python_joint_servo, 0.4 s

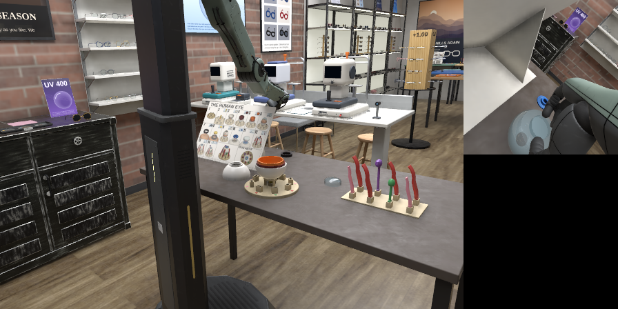R joints -27 35 37 40 -75 -102, 512 369 865, -1 2 -100, -46 89 3, 24, tips 22 26 129, 23 86 130, 8 53 90, -14 49 80. Torso joints 835. Base. Camera -512 -1084 1314, 49 82 -29, 85 -52 -4
arm.servo_j([-0.479, 0.603, 0.642, 0.698, -1.314, -1.782])
arm.gripper.move(0.024)
arm.move_thumb(0.022, 0.026, 0.129)
arm.move_index(0.023, 0.086, 0.130)
arm.move_middle(0.008, 0.053, 0.090)
arm.move_ring(-0.014, 0.049, 0.080)
torso.move(0.835)
base.move(0.000, 0.000, 0.000)

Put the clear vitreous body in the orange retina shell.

arm.servo_j([-0.479, 0.604, 0.633, 0.699, -1.310, -1.786])
arm.gripper.move(0.017)
arm.move_thumb(0.022, 0.030, 0.129)
arm.move_index(0.023, 0.079, 0.130)
arm.move_ring(-0.013, 0.048, 0.080)
base.move(0.000, 0.000, 0.001)
